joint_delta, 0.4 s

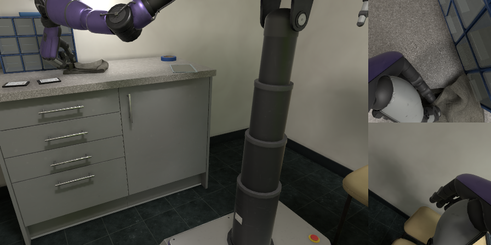R joints 65 3 -61 109 28 -117 72, 660 76 1198, 0 0 -100, 100 0 0, 168, tips 26 -19 216, 37 182 218, 7 183 219, -22 184 213, -49 181 180. L joints -51 13 124 63 46 -92 76, -547 999 965, 61 38 -70, 73 6 68, 0, tips 27 -63 216, 28 -102 218, 11 -76 128, -17 -70 114, -37 -68 103. Torso joints 629. Camera -663 -636 1231, 43 82 -39, 89 -46 0

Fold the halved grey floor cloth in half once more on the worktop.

Rt500500500m500500500 L502497495505493507501500t503470489i505529488m500499490r500498491l502498492
